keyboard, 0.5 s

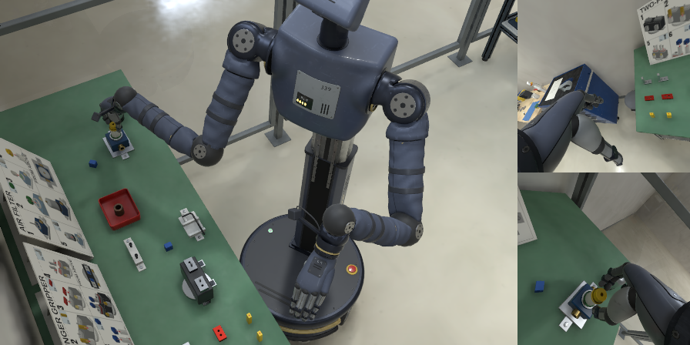R -450 1547 1350, 1 100 0, -67 1 74, 38, tips 15 20 125, 24 73 126, 7 73 125, -10 40 66, -21 40 59. L 142 1354 652, 0 100 0, 48 0 88, 96, tips 15 12 123, 21 -106 124, 4 -106 125, -13 -107 122, -28 -104 102. Base. Camera 1658, 2 80 60, 100 -2 0

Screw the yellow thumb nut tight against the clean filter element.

R> s1 q59
